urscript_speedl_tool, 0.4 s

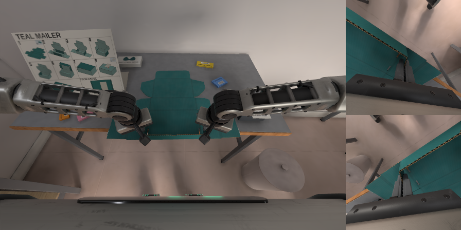R 136 453 240, 0 98 20, -94 -7 33, 2. L -127 456 236, 0 98 20, -93 7 -36, 2. Base. Head 0 56. Camera 519, 0 83 56, 100 0 0

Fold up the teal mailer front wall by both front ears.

speedl(in_tool([0.003, 0.022, -0.001, -0.02, 0.00, -0.65]), a=5) # right
rq_move(255) # right
speedl(in_tool([0.004, -0.022, 0.000, 0.00, 0.00, 0.65]), a=5) # left
rq_move(255) # left
set_base([0.000, 0.000, 0.000])
set_head([0.00, 0.00])
